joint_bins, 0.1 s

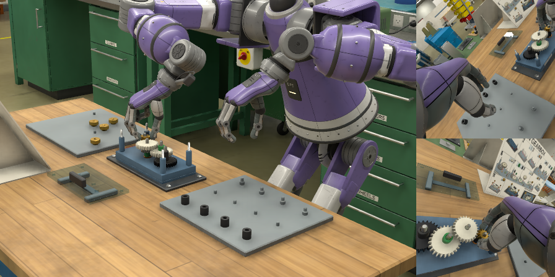R joints 124 22 -103 111 59 -98 122, 505 -51 76, 1 -1 -100, 84 -53 2, 19, tips 14 29 125, 24 63 125, 7 63 125, -10 43 56. L joints 111 81 -71 122 83 -64 19, 472 272 163, 1 0 -100, -91 42 -1, 39, tips 15 -20 125, 21 -74 125, 4 -74 125, -13 -75 121. Torso joints 404. Base. Camera 1408 1310 662, -59 -73 -34, -78 63 1

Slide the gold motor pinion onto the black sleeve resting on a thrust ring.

127 128 128 128 127 128 128 11 128 128 128 128 128 128 128 128 128 128 128 128 128 128 128 128 128 128 128 104 128 128 128 128 128 128 128 128 128 128 128 128 128 128 128 128
